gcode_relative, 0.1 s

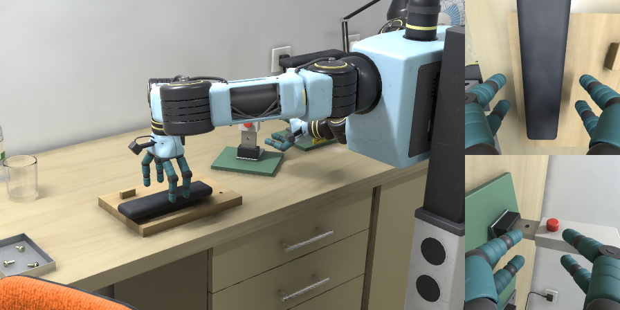R 496 -20 124, 95 21 -24, 22 15 97, 46, tips 19 -31 131, 19 31 131, -19 31 131, -19 -31 131. L 435 358 80, 0 0 -100, 100 -2 0, 86, tips 18 51 131, 19 -51 131, -19 -51 131, -19 51 131. Base. Camera -780 1202 752, 70 -60 -37, -64 -76 2

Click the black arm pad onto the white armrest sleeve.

T1 G91 G1 X0.0 Y0.0 Z0.0 A0.0 B0.0 C0.0 S46.2
T2 G91 G1 X-0.2 Y-0.5 Z-6.9 A0.0 B0.0 C0.0 S86.2
